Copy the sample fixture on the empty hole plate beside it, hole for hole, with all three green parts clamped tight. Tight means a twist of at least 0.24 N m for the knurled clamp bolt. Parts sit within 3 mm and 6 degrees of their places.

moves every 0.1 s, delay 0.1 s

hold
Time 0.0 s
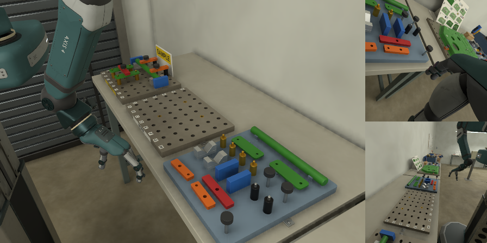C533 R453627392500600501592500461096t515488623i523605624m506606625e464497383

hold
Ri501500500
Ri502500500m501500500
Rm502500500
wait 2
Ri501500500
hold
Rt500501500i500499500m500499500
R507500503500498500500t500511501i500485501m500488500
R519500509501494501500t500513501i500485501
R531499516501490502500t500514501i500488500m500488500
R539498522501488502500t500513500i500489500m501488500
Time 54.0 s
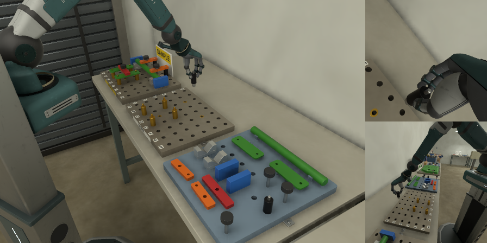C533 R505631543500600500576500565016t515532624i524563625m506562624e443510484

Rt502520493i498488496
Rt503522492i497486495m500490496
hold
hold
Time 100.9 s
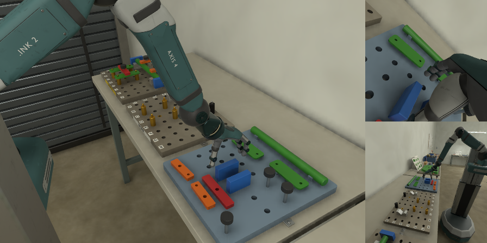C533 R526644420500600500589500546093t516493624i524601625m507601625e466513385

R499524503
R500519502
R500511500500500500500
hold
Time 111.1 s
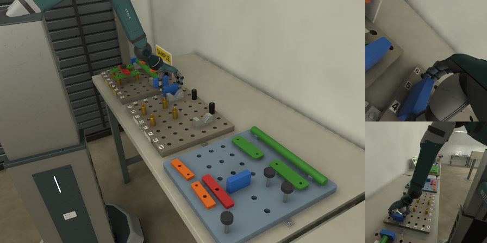C533 R477653563500600500589500545078t515499624i524593626m507593625e422519531

hold
hold
R500495500
R500485500
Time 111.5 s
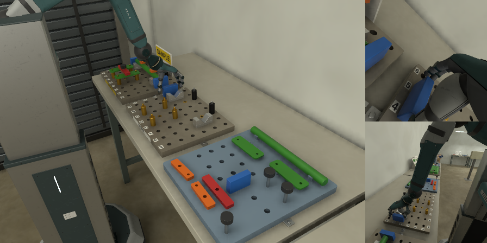C533 R477653563500600500589500545093t515493624i524601626m507601625e422519531

R500477500
R499475500
R499480500
R500490500
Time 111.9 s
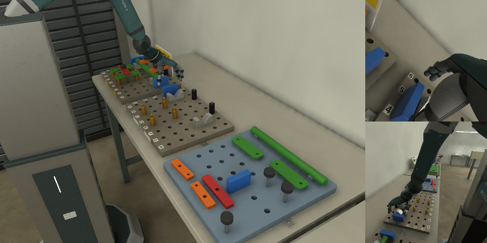C533 R477644563500600500589500545093t515493624i524601626m507601625e419513530

hold
hold
R500500500
B497500500
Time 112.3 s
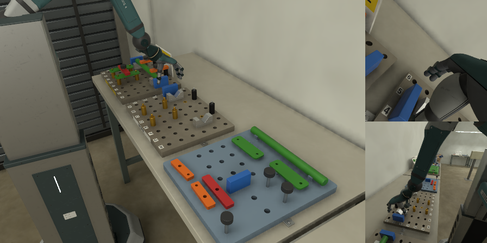C533 R477643563500600500589500545093t515493624i524601626m507601625e418511529

B491500501
B483500501
B476500501
B469500501
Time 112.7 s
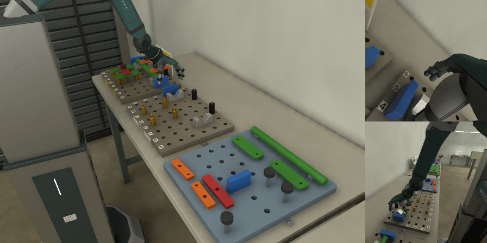C533 R479643557500600500589500546093t515493624i524601626m507601625e420511523

B463500502
B456500502
B451500502
B445500502
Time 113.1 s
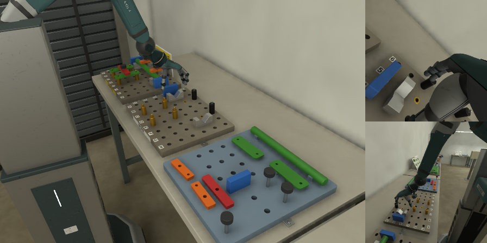C533 R484643544500600500589500546093t515493624i524601626m507601625e424511512

B441500503
B437500503
B433500503
B430500504
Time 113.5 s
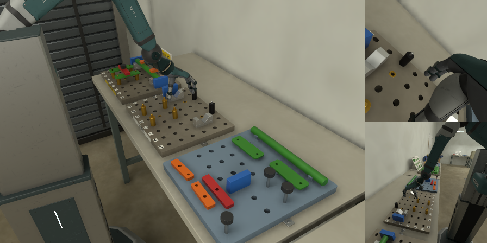C533 R492643521500600500589500547093t515493624i524601626m507601625e432511489

B428500504
B426500504
B424500503
B424500504
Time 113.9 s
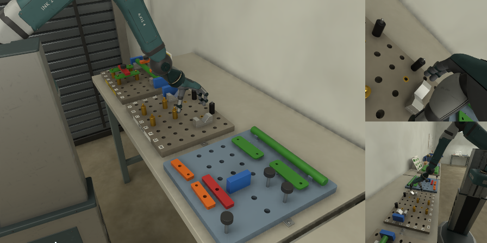C533 R502643494500600500588500547093t515493624i524601626m507601625e442511462

B425499504
B427499504
B428500502
B430500501
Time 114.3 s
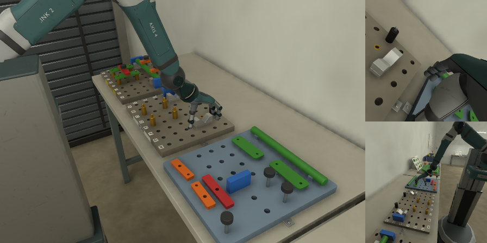C533 R512643466500600500587500549093t515493624i524601626m507601625e453511433

B433500502
B437500503
B441500503
B446500503
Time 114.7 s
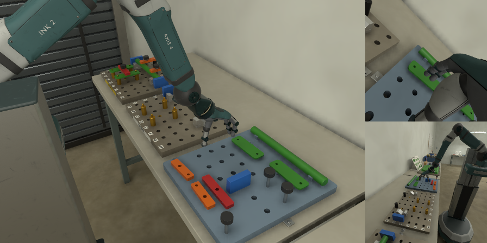C533 R522643441500600500587500549093t515493624i524601626m507601625e464511407

B452500502
B458500502
B464500502
B470500502
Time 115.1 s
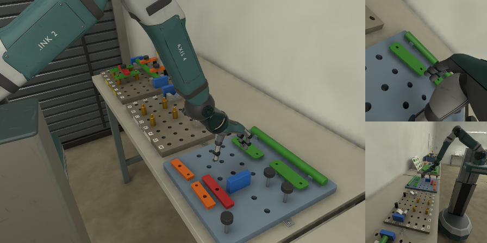C533 R529643423500600500587500550093t515493624i524601626m507601625e471511388

B476500501
B483500501
B491500500
hold
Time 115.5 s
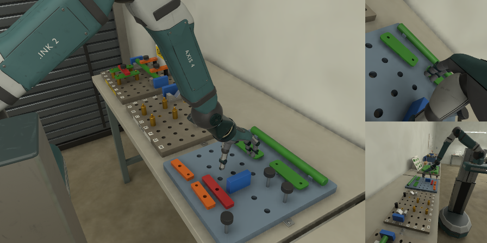C533 R532643415500600500587500550093t515493624i524601626m507601625e475511379

hold
hold
hold
R500495496500501500500
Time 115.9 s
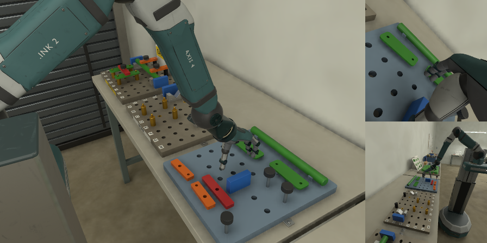C533 R532643415500600500587500550093t515493624i524601626m507601625e475511378

R500492492
R500494486500502500500
R500500483500503500500
R500509485
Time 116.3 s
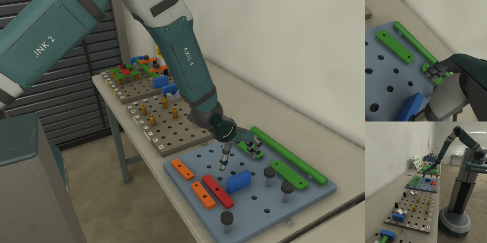C533 R532641411500600500588500548093t515493624i524601626m507601625e475509376

R501516489499502500500
R501522493
R500524497
R500522499500500500500
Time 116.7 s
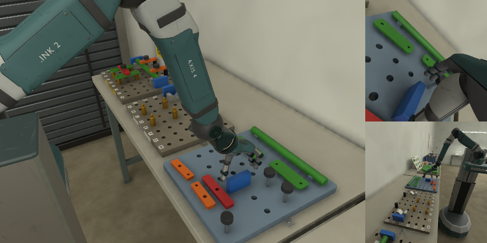C533 R532648407500600499589500546093t515493624i524601626m507601625e478513376

R500516500
R500508500
hold
hold
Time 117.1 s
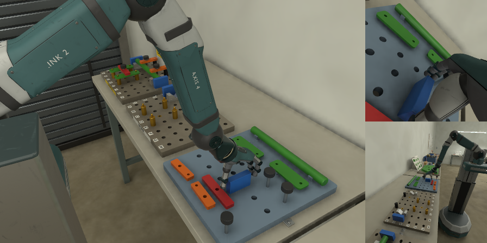C533 R532653407500600499589500546093t515493624i524601626m507601625e481518377

Rt500505500i500495500m500495500
hold
Rt500505500m500495500
R500500499t500504500i500496500m500495500
Rt500505500i500496500m500495500
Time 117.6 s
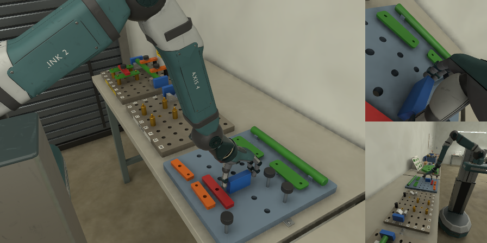C533 R532653407500600499589500546083t515498624i524596626m507596625e481518377

Rt500504500i500496500m500495500
Rt500504500i500496500m499500500
Rt500504500i500501500m500501500
Rt500502500i500499500m500498500
R500498500t501509501i500495501m500494500
R500496500t501517500i499490500m500490499
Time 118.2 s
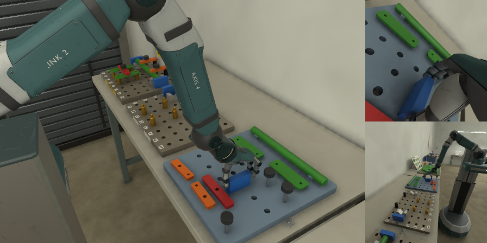C533 R532653407500600499589500546074t515504624i524592626m507592625e481518377

R500493500t501520499i499489500m500489499
R500491500
R500490500t501520499
R500489500
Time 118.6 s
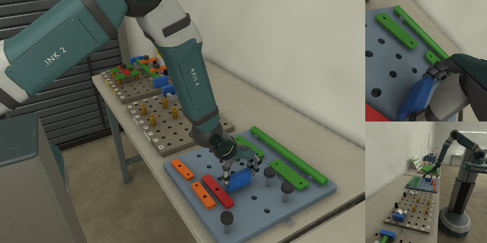C533 R532651407500600499589500546071t515505625i524591626m507591625e480516376

R500485500
R500481500
R501474501
R503469501
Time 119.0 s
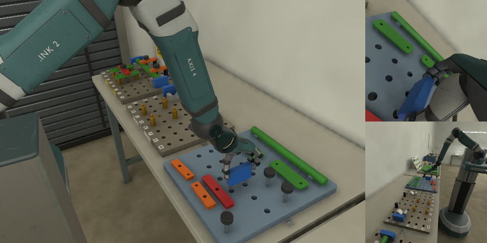C533 R532644407500600499589500546071t515505625i524591626m507591625e477512375

R507468503
R511473504
R518480507
R524486509500501500500
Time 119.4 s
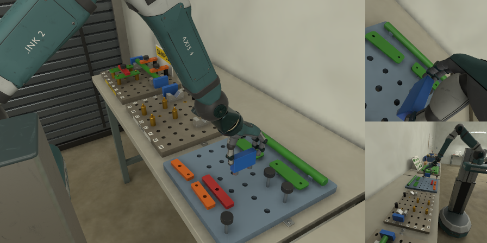C533 R536632408500600499589500546071t515505625i524591626m507591625e472504373

R527492509
R525496509
R516498506
hold
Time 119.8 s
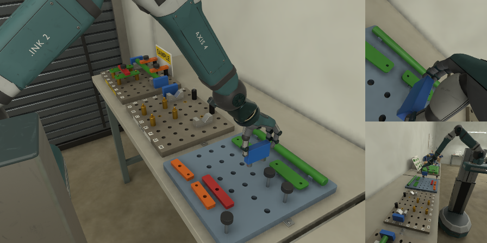C533 R546630412500600499589500545071t515505625i524591626m507591625e474506373

hold
hold
Rt500519499
hold
B506500500
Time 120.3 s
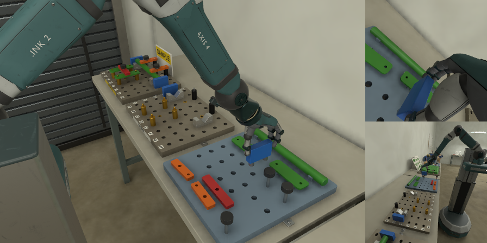C533 R547630413500600499589500545071t515505625i524591626m507591625e475507373

B516500500
B528500500
B539500500
B548500500
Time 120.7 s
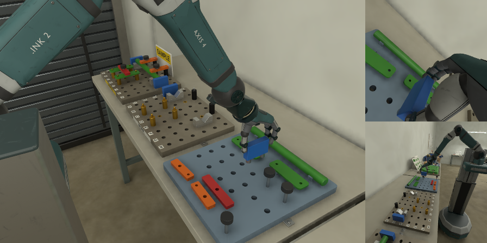C533 R545630418500600499589500545071t515505625i524591626m507591625e472507379

B557500499
B562500499
B567500499
B568500500
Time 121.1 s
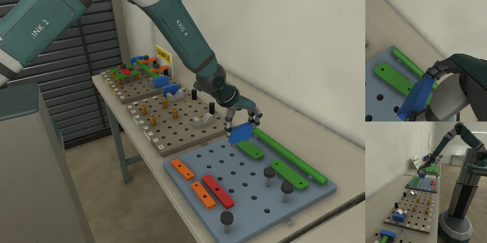C533 R536630439500600499589500545071t515505625i524591626m507591625e464507399

B568500499
B565500499
B561500499
B555500500
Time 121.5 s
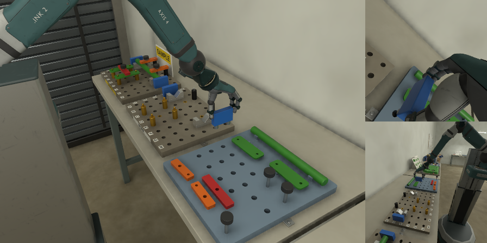C533 R525630465500600499589500545071t515505625i524591626m507591625e453507425

B546500500
B536500500
B525500500
B513500500
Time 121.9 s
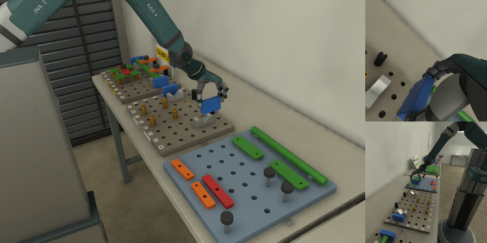C533 R518630483500600499589500545071t515505625i524591626m507591625e445507444

hold
hold
hold
hold
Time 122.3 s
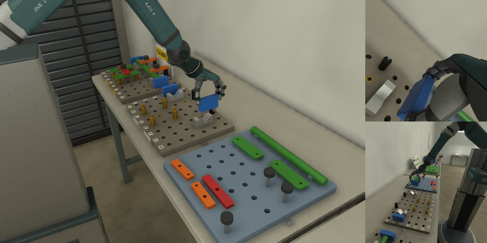C533 R517630486500600499590500545071t515505625i524591626m507591625e444507447

hold
hold
R500501499
R501511499
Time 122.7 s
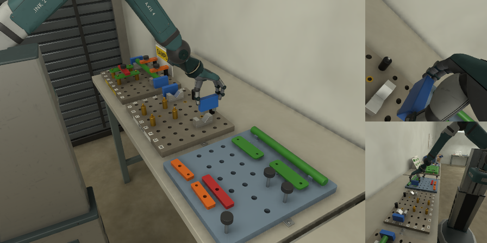C533 R516630486500600499589500545071t515505625i524591626m507591625e444507447

R501523499499500500500
R502531498
R502533498499499500500
R500527499
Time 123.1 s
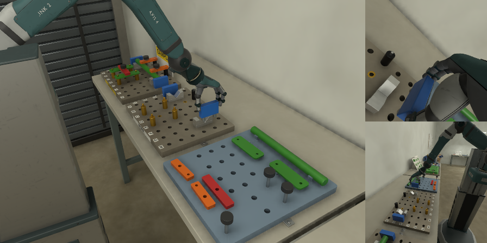C533 R517638486500600499589501545071t515505625i524591626m507591625e448513448

R500519500
R500509500
hold
hold
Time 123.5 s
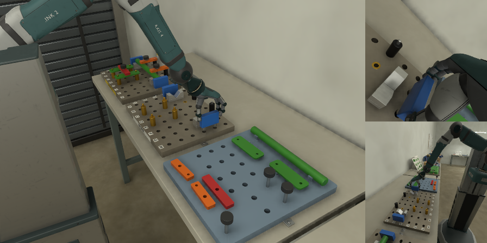C533 R517647485500600498589501545071t515505625i524591626m507591625e451519450

hold
hold
R499500500
R499501500
R499504500
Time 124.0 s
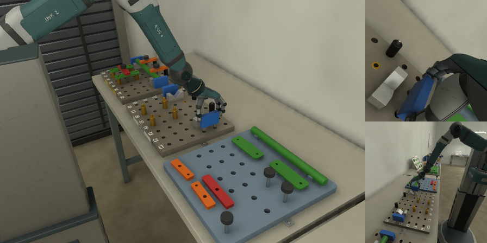C533 R517647485500600498589501545071t515505625i524591626m507591625e451519450

R500507500
R500509500
R500509500
R499508500
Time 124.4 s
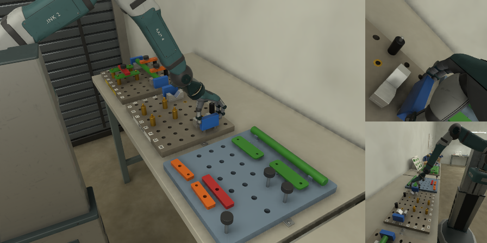C533 R517651485500600498589501545071t515505625i524591626m507591625e452521450

R499508500
hold
hold
hold
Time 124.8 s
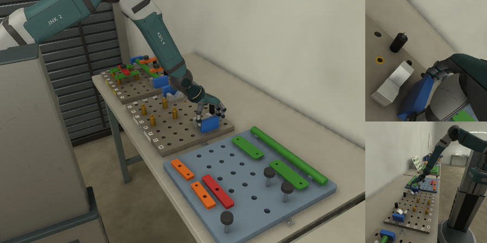C533 R517653485500600498589501545071t514505625i524591625m507591625e453524451

R500501499t501515500i500493501m499492500
Rt500505500i500498500m500497500
R499500500t500499500i500501500m500501500
Rt500497500i500503500m500503500
Rt500495500i500505500m500505500
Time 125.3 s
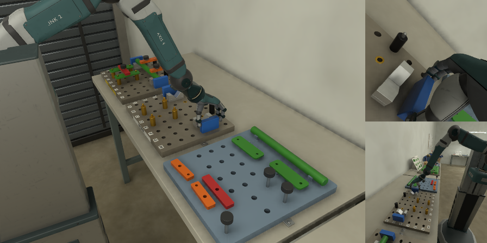C533 R517653485500600498589501545074t514503625i524592625m506592625e453524451

Rt501492500i500506500m500506500
Rt501494500i500503500m500504500
hold
R501497500
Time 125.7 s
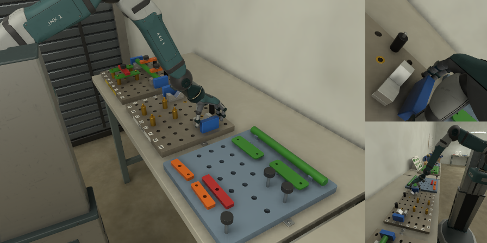C533 R517653485500600498589501545088t515495625i524598626m507598625e453524451

R501487500
R501476499500501500500
R504473497
R509477494500502500500
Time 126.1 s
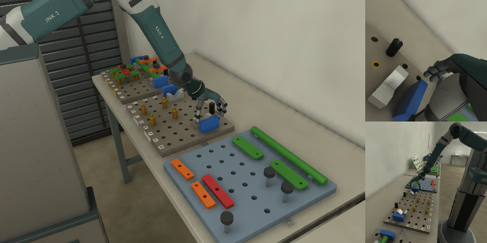C533 R517647485500600498589501545088t515495625i524598626m507598625e452520450

R518487491500503500500
R526496486500505500500
R535502481501506500500
R542506477501507500500
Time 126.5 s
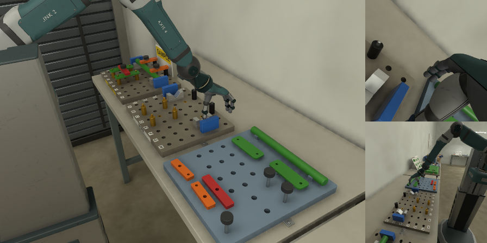C533 R526642481500600498592501540088t515495625i524598626m507598625e452518447

R546508474500508500500
R547508473500508500500
R548508473501507499500
R547508473501507499500
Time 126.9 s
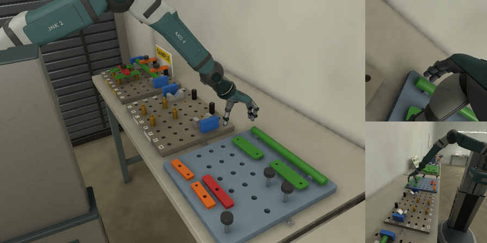C533 R545645471499600499595501530088t515495625i524598626m507598625e459528441

R541507476500506499500
R533505481500504499500
R518503489
R506501495500501499500
